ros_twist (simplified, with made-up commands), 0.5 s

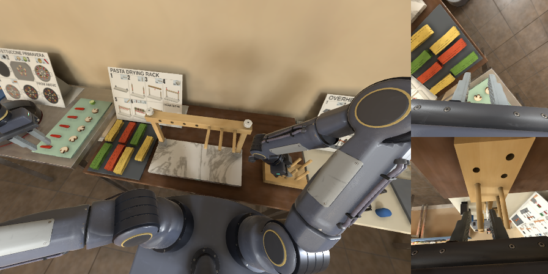R 332 -297 123, 0 -71 -71, 100 0 0, 32. L 212 599 303, 0 0 -100, -72 69 0, 30. Base. Camera 41 13 731, 55 9 -83, 16 -99 0

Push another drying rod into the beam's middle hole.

right_twist: {linear: {x: 0.000, y: -0.024, z: -0.024}, angular: {x: -0.01, y: 0.00, z: 0.00}}
right_gripper: {position: 0.032}
left_twist: {linear: {x: -0.001, y: 0.000, z: 0.000}, angular: {x: 0.00, y: 0.00, z: 0.00}}
left_gripper: {position: 0.030}
cmd_vel: {linear: {x: 0.000, y: 0.000}, angular: {z: 0.000}}
